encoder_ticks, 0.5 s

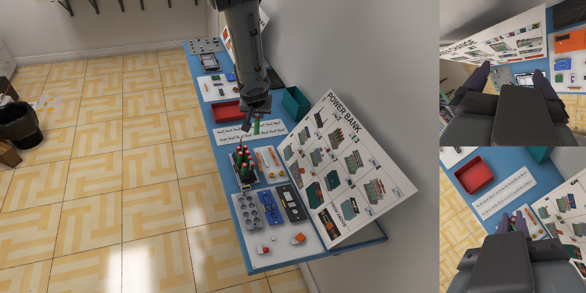R joints -25 80 -50 111 1 -1 20, 183 -333 1026, 28 46 -84, 91 -41 8, 17. L joints -24 29 -11 125 5 -90 -8, 324 329 1114, 20 29 -93, -41 -84 -35, 94. Torso joints 757. Base. Camera -84 -1002 1622, 14 67 -73, 98 -20 0
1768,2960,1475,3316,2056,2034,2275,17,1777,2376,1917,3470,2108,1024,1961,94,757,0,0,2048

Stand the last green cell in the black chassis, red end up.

1694,2830,1447,2951,2249,2525,2350,0,1778,2377,1916,3470,2108,1023,1962,94,757,0,0,2048
